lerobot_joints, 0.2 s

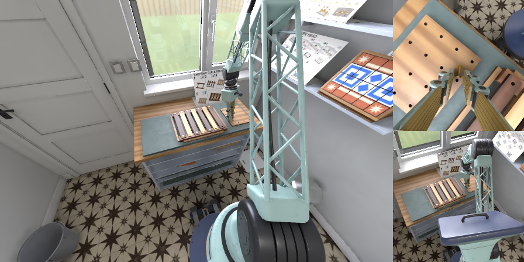R joints 21 47 100 -15 42 139, 719 -322 58, -18 -11 -98, -52 85 0, 24. Torso joints 160. Camera 55 185 749, 64 -21 -74, -32 -95 0
{"j1.pos": 20.8, "j2.pos": 47.2, "j3.pos": 99.6, "j4.pos": -14.6, "j5.pos": 41.8, "j6.pos": 139.4, "grip.pos": 13, "t1.pos": 159.9}

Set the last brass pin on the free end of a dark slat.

{"j1.pos": 20.7, "j2.pos": 47.2, "j3.pos": 99.4, "j4.pos": -14.6, "j5.pos": 41.9, "j6.pos": 139.4, "grip.pos": 0, "t1.pos": 159.9}
